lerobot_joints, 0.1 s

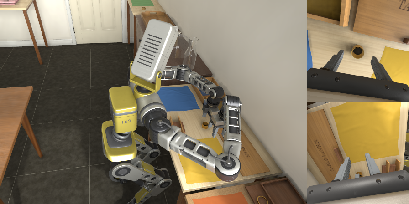R joints 95 58 -75 119 102 -105 -21, 367 -226 145, 0 0 -100, -100 10 0, 40. L joints 83 5 -80 85 82 -99 74, 419 -50 56, 0 0 -100, -8 -100 0, 74. Torso joints 280. Base. Camera -198 -786 936, 26 71 -65, 95 -29 6
{"right_j1.pos": 95.0, "right_j2.pos": 58.0, "right_j3.pos": -75.4, "right_j4.pos": 118.9, "right_j5.pos": 101.8, "right_j6.pos": -104.9, "right_j7.pos": -21.4, "right_grip.pos": 36, "left_j1.pos": 83.0, "left_j2.pos": 4.6, "left_j3.pos": -79.5, "left_j4.pos": 85.0, "left_j5.pos": 82.0, "left_j6.pos": -99.2, "left_j7.pos": 74.4, "left_grip.pos": 67, "t1.pos": 280.4, "forward.pos": 0.0, "left.pos": 0.0, "turn_left.pos": 0.0}

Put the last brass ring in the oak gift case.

{"right_j1.pos": 95.1, "right_j2.pos": 57.9, "right_j3.pos": -75.4, "right_j4.pos": 118.9, "right_j5.pos": 101.8, "right_j6.pos": -104.9, "right_j7.pos": -21.4, "right_grip.pos": 36, "left_j1.pos": 82.1, "left_j2.pos": 4.9, "left_j3.pos": -80.1, "left_j4.pos": 85.2, "left_j5.pos": 81.2, "left_j6.pos": -98.4, "left_j7.pos": 74.1, "left_grip.pos": 67, "t1.pos": 280.4, "forward.pos": 0.2, "left.pos": 0.0, "turn_left.pos": 0.0}
